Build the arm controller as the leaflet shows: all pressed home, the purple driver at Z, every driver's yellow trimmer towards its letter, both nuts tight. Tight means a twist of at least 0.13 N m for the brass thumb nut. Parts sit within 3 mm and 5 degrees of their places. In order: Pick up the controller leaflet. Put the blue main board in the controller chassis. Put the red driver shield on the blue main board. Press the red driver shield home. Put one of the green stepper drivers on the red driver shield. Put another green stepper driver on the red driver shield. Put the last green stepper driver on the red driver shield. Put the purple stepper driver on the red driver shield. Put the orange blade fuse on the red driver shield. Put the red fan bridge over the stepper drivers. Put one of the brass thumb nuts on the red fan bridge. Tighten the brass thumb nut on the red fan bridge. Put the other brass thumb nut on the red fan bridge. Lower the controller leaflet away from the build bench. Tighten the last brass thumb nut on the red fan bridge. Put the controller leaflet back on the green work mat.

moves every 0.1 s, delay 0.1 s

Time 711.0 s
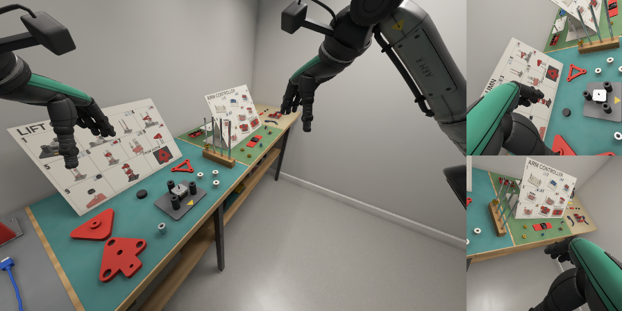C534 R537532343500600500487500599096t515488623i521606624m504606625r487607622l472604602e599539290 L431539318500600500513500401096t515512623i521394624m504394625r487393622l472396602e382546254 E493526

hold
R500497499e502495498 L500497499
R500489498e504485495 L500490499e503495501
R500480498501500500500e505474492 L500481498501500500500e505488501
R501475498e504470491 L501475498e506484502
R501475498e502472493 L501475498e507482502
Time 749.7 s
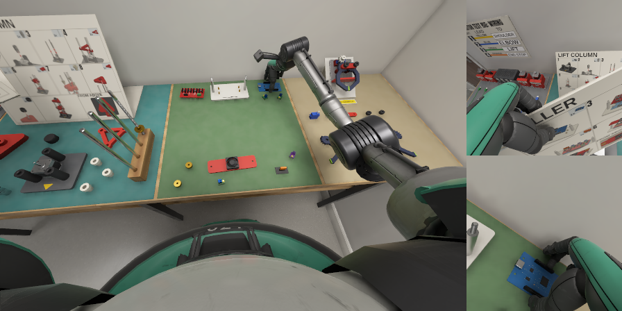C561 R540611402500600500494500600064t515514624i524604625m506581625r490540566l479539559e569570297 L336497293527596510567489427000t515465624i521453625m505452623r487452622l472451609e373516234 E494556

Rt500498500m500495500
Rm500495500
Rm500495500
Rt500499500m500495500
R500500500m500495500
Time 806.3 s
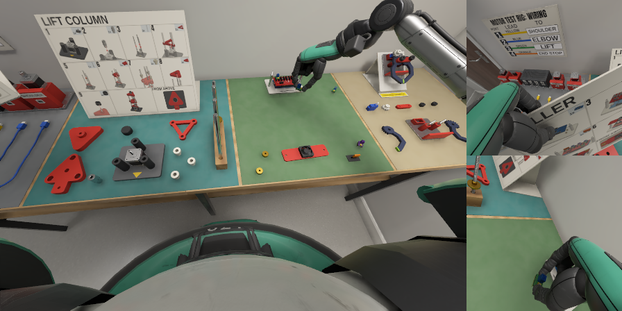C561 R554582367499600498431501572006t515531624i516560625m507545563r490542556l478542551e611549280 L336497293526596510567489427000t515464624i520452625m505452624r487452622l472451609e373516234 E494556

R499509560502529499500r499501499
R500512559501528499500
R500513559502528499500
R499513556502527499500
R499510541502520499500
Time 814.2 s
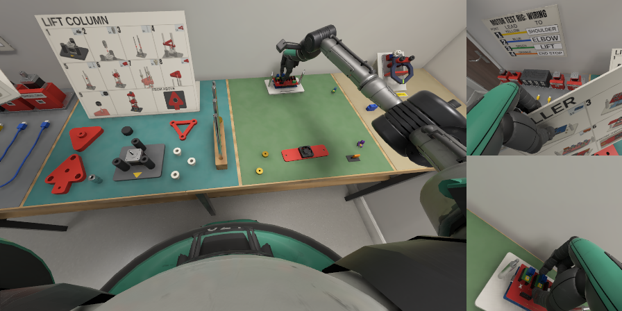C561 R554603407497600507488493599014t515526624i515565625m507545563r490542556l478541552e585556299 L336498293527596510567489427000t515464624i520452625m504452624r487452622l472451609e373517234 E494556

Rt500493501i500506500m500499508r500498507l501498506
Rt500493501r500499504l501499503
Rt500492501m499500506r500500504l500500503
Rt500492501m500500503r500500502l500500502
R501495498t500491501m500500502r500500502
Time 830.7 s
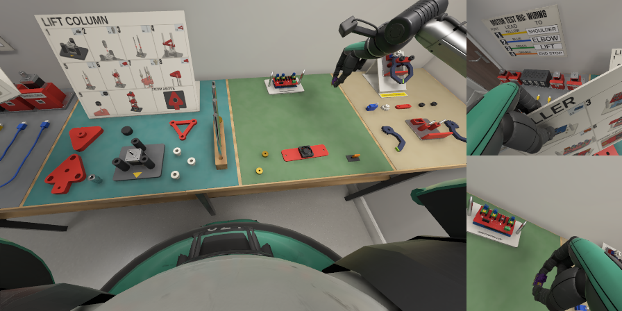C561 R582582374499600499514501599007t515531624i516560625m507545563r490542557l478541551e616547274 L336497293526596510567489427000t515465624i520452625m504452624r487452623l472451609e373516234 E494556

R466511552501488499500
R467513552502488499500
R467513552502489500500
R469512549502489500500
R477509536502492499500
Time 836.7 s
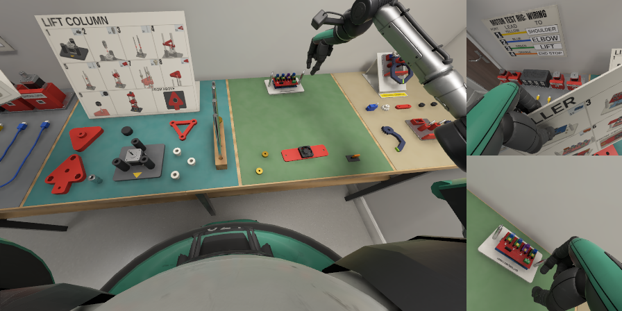C561 R572582380503600498488503599011t515528624i515566625m507543570r490541564l479539559e610550282 L336498293527596510567489427000t515465624i520452625m504452623r488452623l472451609e372517234 E494556

R527497441500500501500m499500502l500500501
R528499440r500499501
R528500439499500502500m500500502 Lm500505497r500501499
R527501439m500500502e516425436
R526501439500501501500e501426438
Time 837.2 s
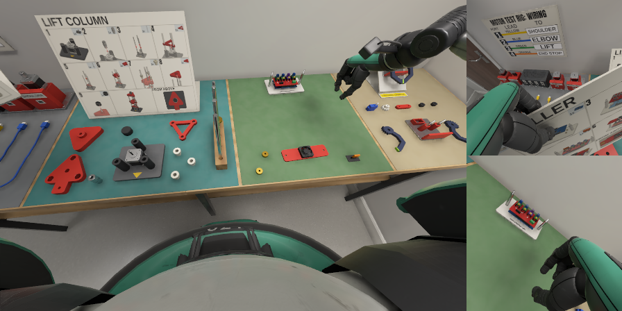C561 R587581347502600499488502599011t515528624i515566625m506543573r490540566l478539560e627523248 L336498294527596510567489427000t515465624i520452625m504452623r488452622l472451609e372517234 E494556

R526502439m500501501 Lt502479492m501504498
R527505439
R527508441500501502500
R523523453
R516543469 Lm500505497
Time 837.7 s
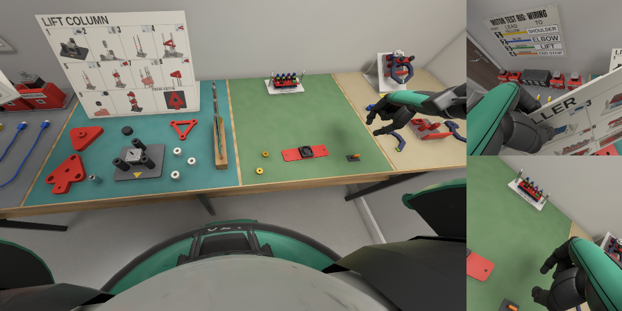C561 R600586317500600500490500600012t515528624i515566625m506544574r490540566l478539560e618498221 L336498293527596510567489427000t515465624i520452625m504452624r487452622l472451609e373517234 E494556

R508545484500500500500
R503531496
R501515500
R500505500
R500500499500500500500
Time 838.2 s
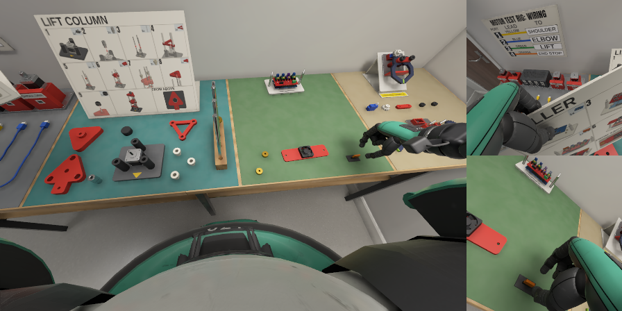C561 R602601313500600500490500600012t515528624i515566625m506544574r490540566l478539560e621502222 L336498293526596510567489427000t515465624i520452625m504452624r487452622l472451609e373516234 E494556

hold
hold
hold
hold
R500506500
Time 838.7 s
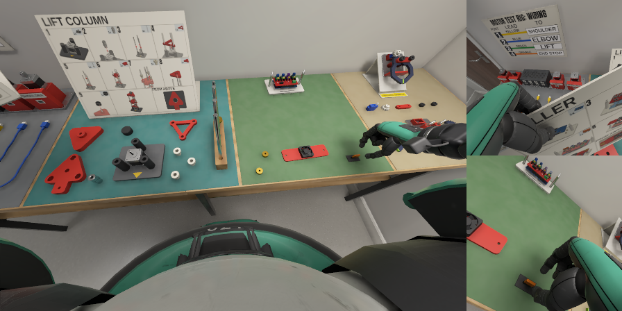C561 R602601313500600500490500600012t515528624i515566625m506544574r490540566l478539560e621502222 L336498293526596510567489427000t515465624i520452625m504452624r487452622l472451609e373516234 E494556

R499513500
R499517501
R499517501
R500513500
R500508500
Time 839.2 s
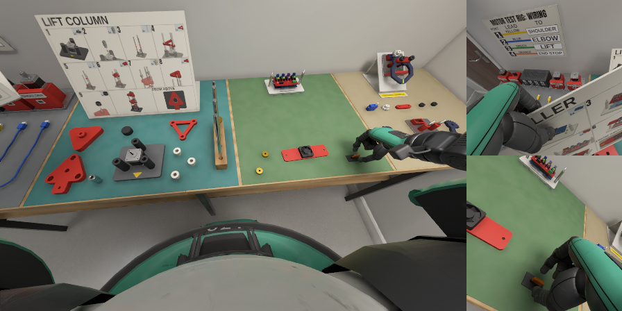C561 R602609313500600500490500600012t515528624i515566625m506544574r490540566l478539560e624509224 L336498293527596510567489427000t515465624i520452625m504452624r487452622l472451609e373516234 E494556

hold
hold
hold
R501500499t500504500i501495500
hold
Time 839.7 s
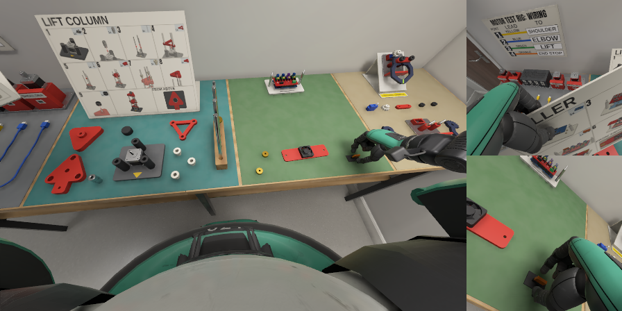C561 R602610313500600500490500600010t515529624i515565625m506544574r490540566l478539560e624510225 L336498293527596510567489427000t515465624i520452625m504452624r487452622l472451609e373517234 E494556

Rt500504500i500495500
Rt500504500i500495500
Rt500504500i500495500
R500499500t500504500i501495500 Lm501504498r500501500
R500496499t500504500i501495500
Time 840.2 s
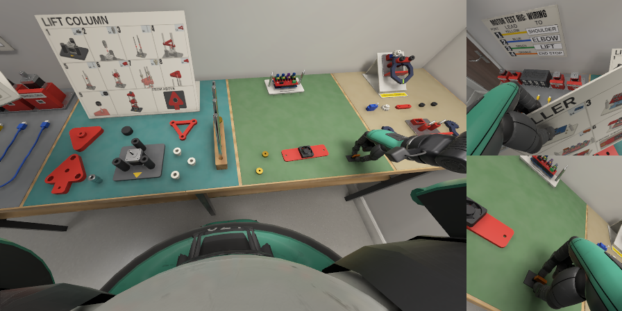C561 R602610313500600500490500600000t515536624i516557626m506544574r490540566l478539560e624510225 L336498293527596510567489427000t515465624i520452625m504452624r487452622l472451609e373517234 E494556

R500493499t500504500i501495500
R501490500t500504500i500497500 Lm500505497
R501486500t500507498i501491497r500500499l500500499
R501475500t502515494i503483493m500500497r500500497l501500498e492482493
R500464502t503522490i505477488l501501497
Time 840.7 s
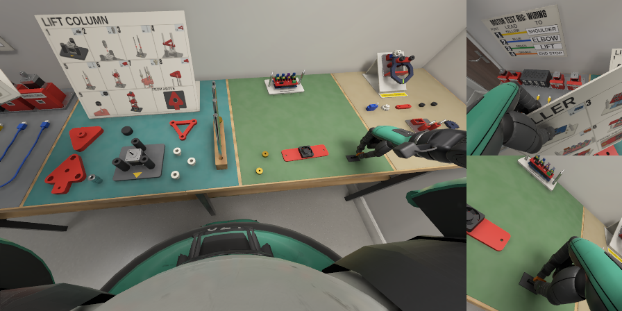C561 R602602313500600500490500600000t515538624i517553626m506544573r490540565l479539559e621504222 L336498293526596510567489427000t515465624i520452625m503452624r487452623l472451609e373517234 E494556

R496455508i504479489m500500497r500500497
R490453516t503523491i504478490m500500497r500500497l501501497
R482467531t503522491m500500497r500500497
R476483545500499501500m500500497r500500497l500500498
R472493552m500500497r500501497l500500498
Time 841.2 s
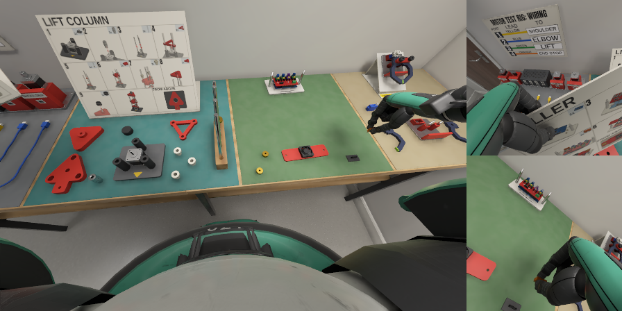C561 R595583326500600500490500599000t514539624i516553626m506544568r490540560l479540554e622501228 L336498293527596510567489427000t515465624i520452625m503452624r487452623l472451609e373517234 E494556

R472495553
R470497552m500500497r500501498l500501498
R469498552501500499500
R469500552
R470503553501500500500t504521491m500501498r500501499l500501499e477572558
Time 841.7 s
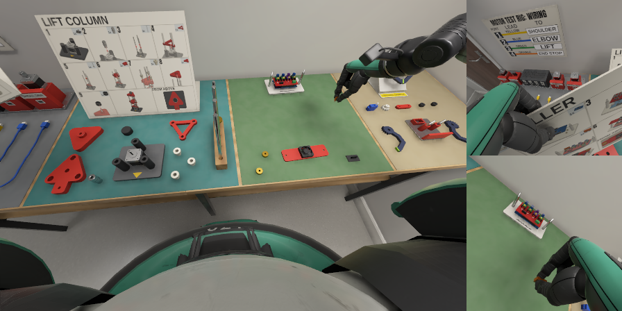C561 R578581354500600499489501599000t514539624i516553626m506544564r490541557l478541552e625536257 L336498293526596510567489427000t515465624i520452625m503452624r487452623l472451609e373517234 E494556

R470506553501499500500e467553556
R469508553e462537553
R469511551r499501499
R470512550
R471512551
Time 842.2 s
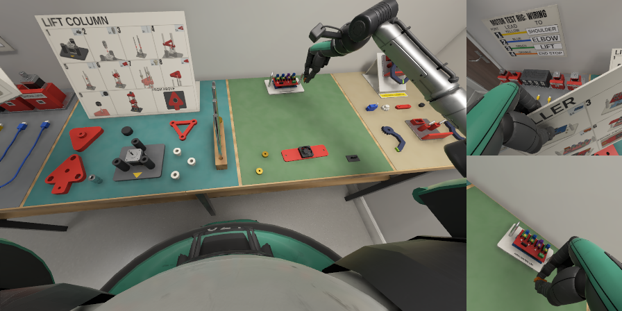C561 R562586382499600499488501599000t514539624i516553626m506545563r490542556l478542551e604556285 L336498294526596510567489427000t515465624i520452625m503452624r487452623l472451609e373517234 E494556

R473511549502499499500
R479508537
R487504523
R495501511
R500499503t505522491r500501500
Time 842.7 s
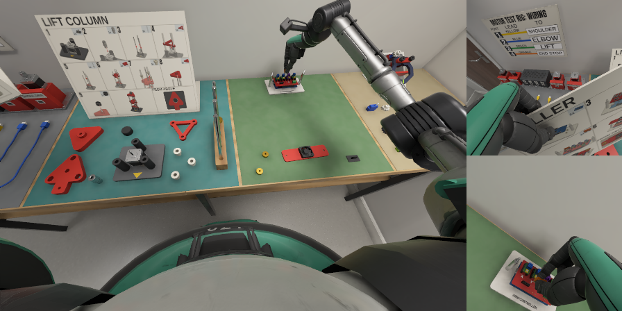C561 R552590399499600499487500599000t514539624i516553626m506545563r490542556l478542551e588556298 L336498294527596510567489427000t515465624i520452625m503452624r487452623l472451609e373517234 E494556

R502500500501500499500
R501500500
R500501500501500500500
R500506500504503503500
R502513500507505505500
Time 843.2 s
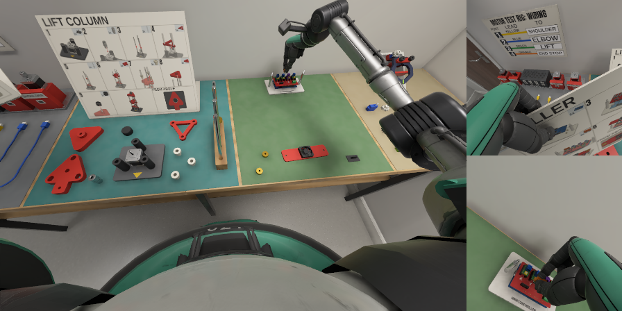C561 R552591399498600502489497599000t515539624i516553626m506545563r490543556l478542551e589557297 L336498294527596510567489427000t515465624i520452625m503452624r487452623l472451609e373517234 E494556

R502518500507504504500
R501521500504503503500
R500517499
R500510499
R500504500
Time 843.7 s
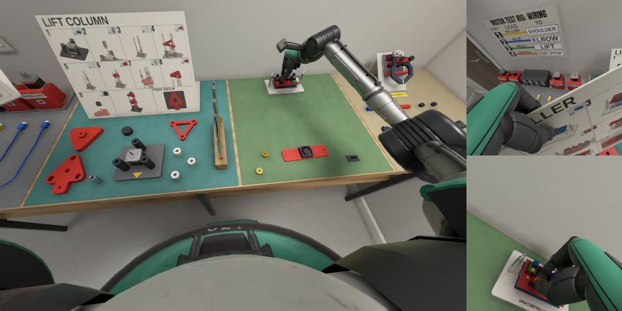C561 R552600399494599509494491599000t515539624i516553626m506545563r490543556l478542551e590562293 L336498294527596510567489427000t515465624i520452625m503452624r487452623l472451609e373517234 E494556

R500501500
hold
hold
R500500499502500500500
R500500499504500500500
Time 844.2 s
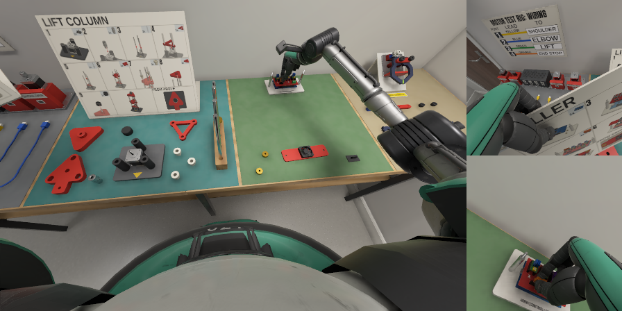C561 R552601400494599510494489599000t515539624i516553626m506545563r490543556l478542551e591563293 L336498294527596510567489427000t515465624i520452625m503452624r487452623l472451609e373517234 E494556

R501500499506501499500
R501500500507502499500
R500500500506501499500
R500500499504500499500t506522491e505499497
hold
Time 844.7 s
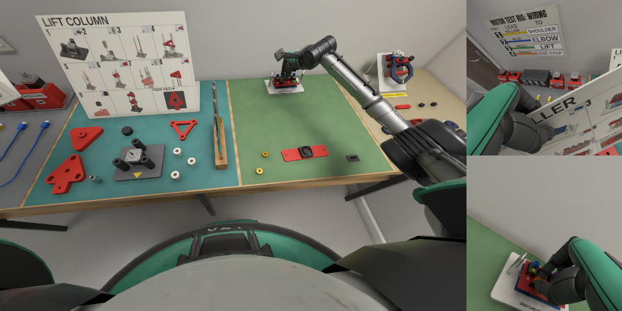C561 R552601400496598520495480598000t515539624i516553626m506545563r490543556l478542551e593564290 L336498294527596510567489427000t515465624i520452625m503452624r487452623l472451609e373517234 E494556

hold
hold
hold
R500499500
hold
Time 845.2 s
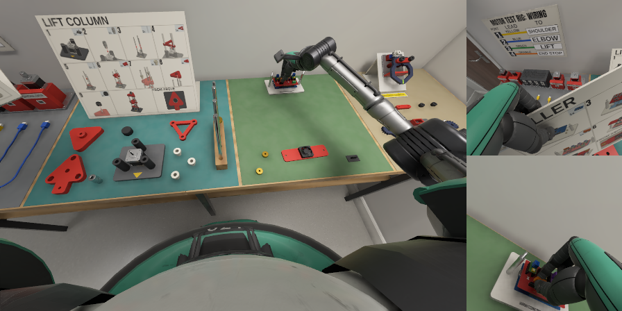C561 R552601400496598521495479598000t515539624i516553626m506545563r490543556l478542551e594564290 L336498294527596510567489427000t515465624i520452625m503452624r487452623l472451609e373517234 E494556

R500499500498500500500
R500500501496500498500
R500500501494499497500
R500499501495499498500
R499499500496499498500
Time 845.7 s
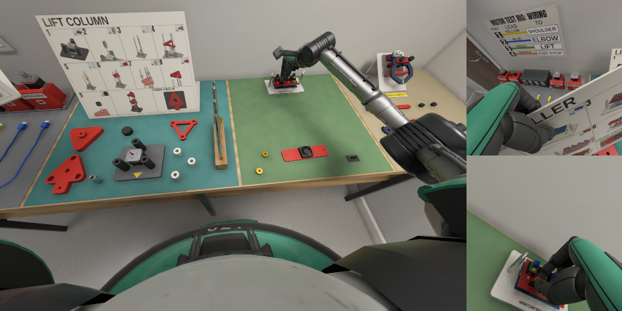C561 R552601400499599514494486599000t515539624i516553626m506545563r490543556l478542551e591562292 L336498294527596510567489427000t515465624i520452625m503452624r487452623l472451609e373517234 E494556

hold
hold
hold
R501500500
R502502500501500501500
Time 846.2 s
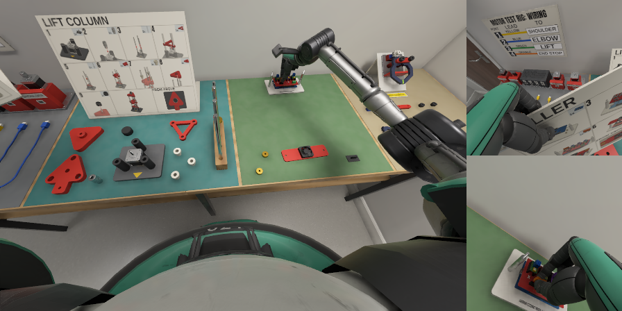C561 R552601400500599512493488599000t515539624i516553626m506545563r490543556l478542551e590562293 L336498294527596510567489427000t515465624i520452625m503452624r487452623l472451609e373517234 E494556

R502504499501499502500
R502504499501499502500
R501506499
R501508499
R501509500
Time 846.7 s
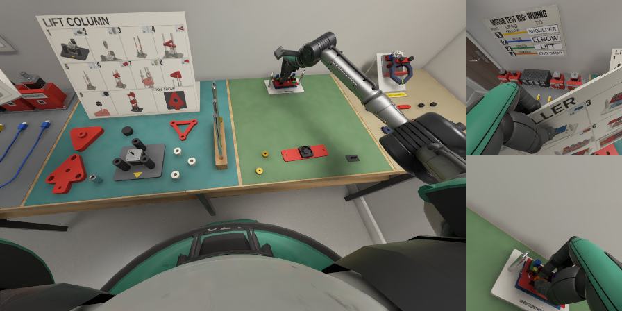C561 R552602400497599514492486599000t515540624i516553626m506545563r490543556l478542551e591563293 L336498294527596510567489427000t515465624i520452625m503452624r487452623l472451609e373517234 E494556

R500511500
R500513500
R501501501500500500500 Lt501479492m501504498
R501501500499500500500
hold
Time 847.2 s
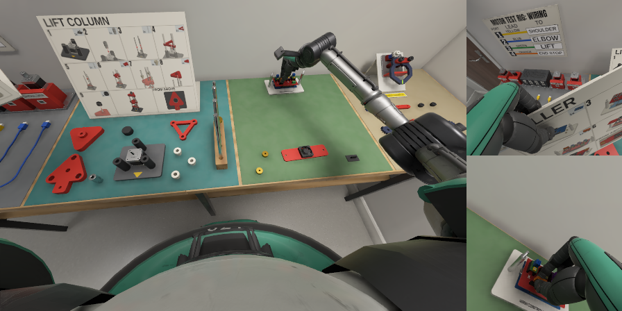C561 R552601400497599514493486599000t516539624i516553626m506545563r490543556l478542551e591563292 L336498294527596510567489427000t515465624i520452625m504452624r487452623l472451609e373517234 E494556

hold
hold
hold
R500497499
R500495499
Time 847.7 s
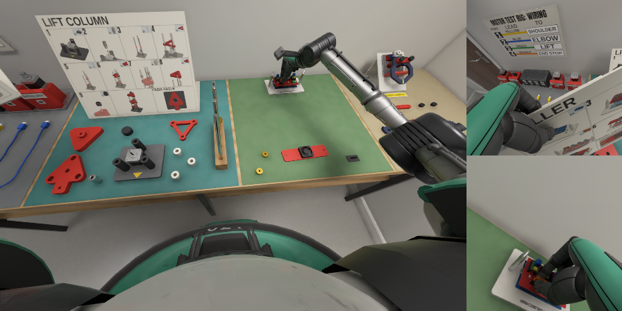C561 R552602400497599513492486599000t516540624i516553626m506545563r490543556l478542551e591563292 L336498294527596510567489427000t515465624i520452625m504452624r487452623l472451609e373517234 E494556

hold
hold
R500499500
hold
hold
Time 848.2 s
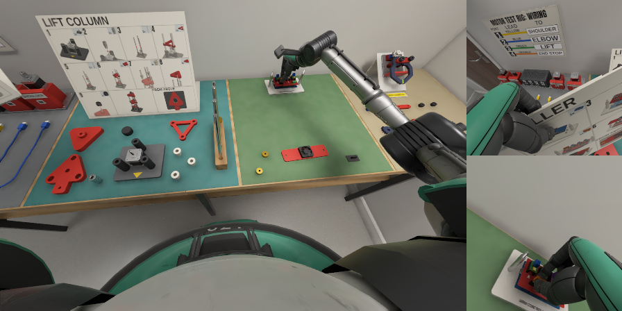C561 R552601400497599513493486599000t516539624i516553626m506545563r490543556l478542551e591562292 L336498294527596510567489427000t515465624i520452625m504452624r487452623l472451609e373517234 E494556

Rt504521491i505477489
R501500500500499500500
R501500500501496500500
R501499500502496501500
R501499500501498501500
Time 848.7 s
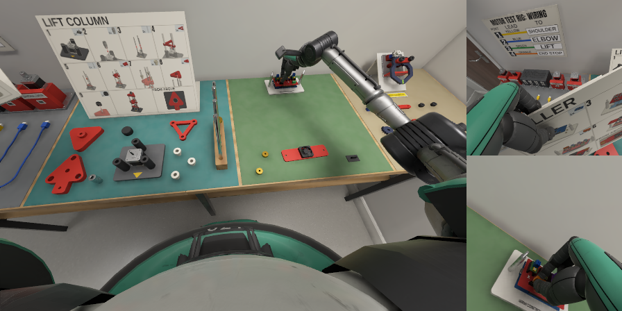C561 R552601400496599515489485598000t517539624i516553626m506545563r490543556l478542551e592562292 L336498294527596510567489427000t515465624i520452625m504452624r487452623l472451609e373517234 E494556

hold
Rt502521491
hold
hold
hold
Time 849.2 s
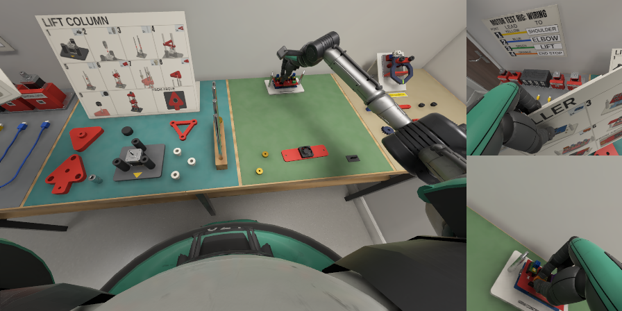C561 R552601400496599515488485598000t516539624i516553626m506545563r490543556l478542551e592562292 L336498294527596510567489427000t515465624i520452625m504452624r487452623l472451609e373517234 E494556

R500501499
hold
hold
hold
R500500501500501496500
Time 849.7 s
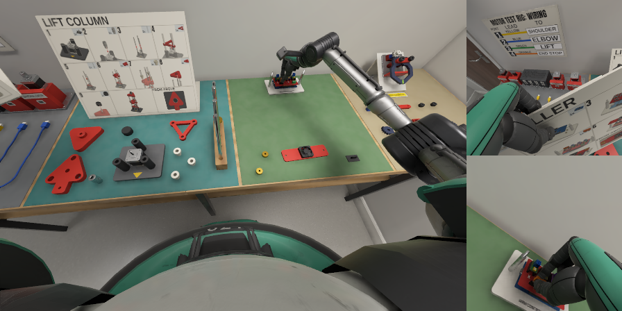C561 R552601400496599515488485598000t516539624i516553626m506545563r490543556l478542551e592563291 L336498294527596510567489427000t515465624i520452625m504452624r487452623l472451609e373517234 E494556

R500500501500502494500
R500500500500501496500
R500500500500500498500
hold
hold
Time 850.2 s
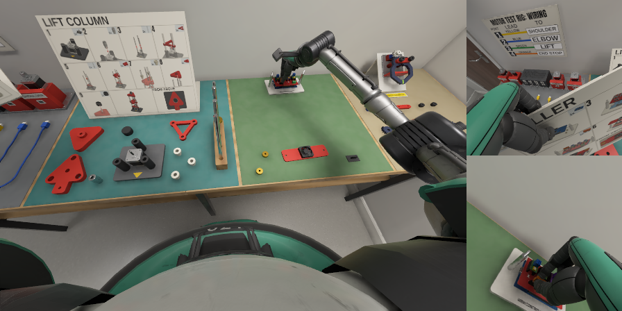C561 R552601400502599514489486598000t516539624i516553626m506545563r490543556l478542551e591562292 L336498294527596510567489427000t515465624i520452625m504452624r487452623l472451609e373517234 E494556

hold
R501501501501500501500
R501503501502499502500
R501504500
R500505500
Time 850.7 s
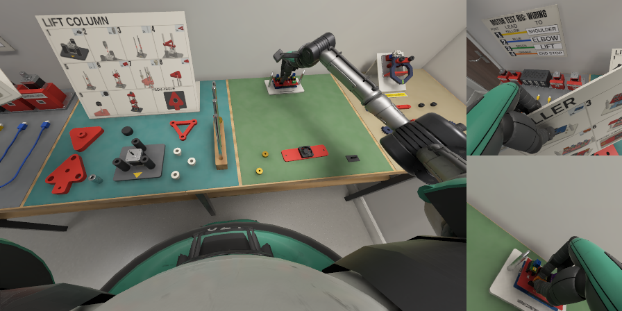C561 R552601400501599516488484598000t516539624i516553626m506545563r490543556l478542551e592563292 L336498294527596510567489427000t515465624i520452625m504452624r487452623l472451609e373517234 E494556

R500507501
R500509501
R500510500
R501510500
R502512501
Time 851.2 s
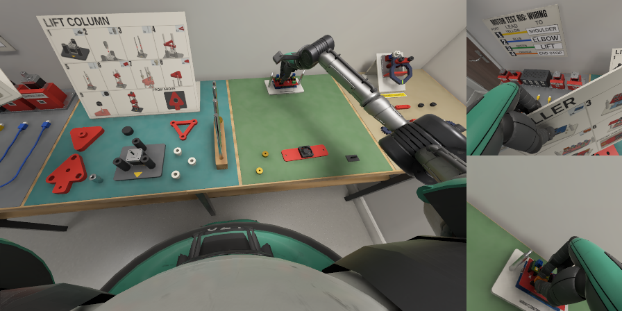C560 R552602401500599517488483598000t515540624i516553626m506545563r490543556l478542551e592563292 L336498294527596510567489427000t515465624i520452625m504452624r487452623l472451609e373517235 E494556

R502513501
R501501501500500500500
hold
hold
hold
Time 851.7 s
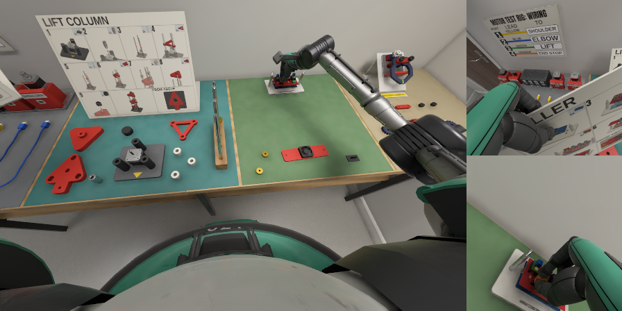C561 R552602400500599517488483598000t515539624i516553626m506545563r490543556l478542551e592563291 L336498294527596510567489427000t515465624i520452625m504452624r487452623l472451609e373517234 E494556

hold
R501502501
R502501501499500500500
R502499501
R501497501
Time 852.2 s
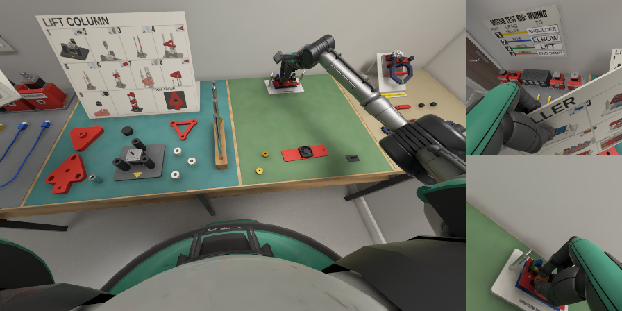C561 R552602400500599516488484598000t515539624i516553626m506545563r490543556l478542551e592563292 L336498294527596510567489427000t515465624i520452625m504452624r487452623l472451609e373517234 E494556

hold
hold
hold
R500499499500500501500
R500499499500500503500
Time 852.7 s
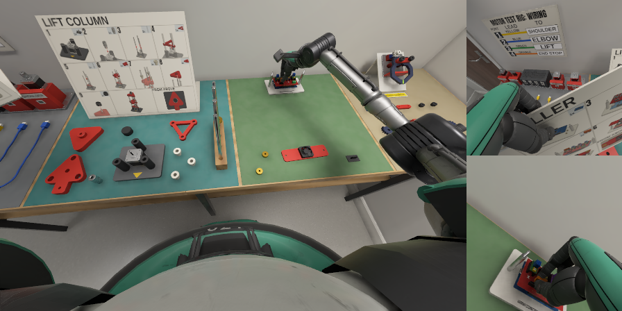C561 R552601400500599516488484598000t515539624i516553626m506545563r490543556l478542551e592563292 L336498294527596510567489427000t515465624i520452625m504452624r487452623l472451609e373517234 E494556

R501499499501501505500
R501500498501502507500
R501500497501502509500
R502499498501501508500
R502499499500501505500
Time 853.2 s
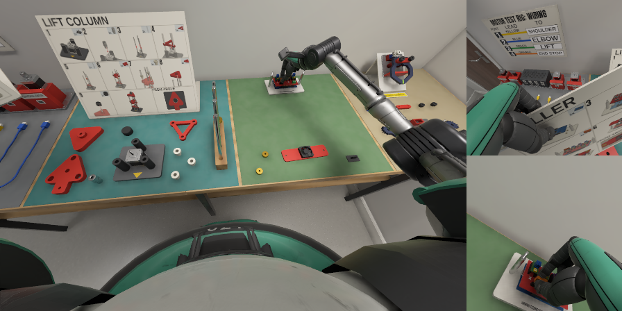C561 R552601399488598518493481598000t515539624i516553626m506545563r490543556l478542551e594564289 L336498294527596510567489427000t515465624i520452625m504452624r487452623l472451609e373517234 E494556

R500499499500500503500
R500500499
hold
hold
R500500500498501499500
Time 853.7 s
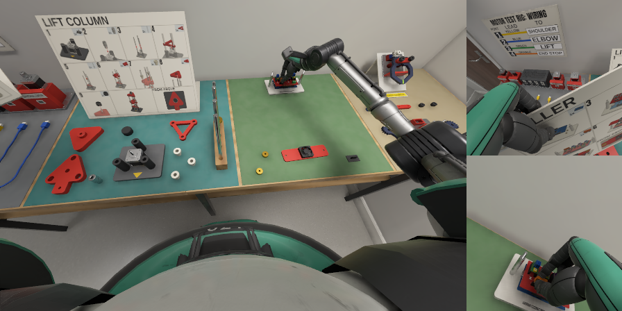C561 R552601399485597518493481598000t515539624i516553626m506545563r490543556l478542551e594565289 L336498294527596510567489427000t515465624i520452625m504452624r487452623l472451609e373517234 E494556

R500500501496501498500
R500499502493500496500
R500498502491501495500
R500499501493501496500
R500500501495500498500
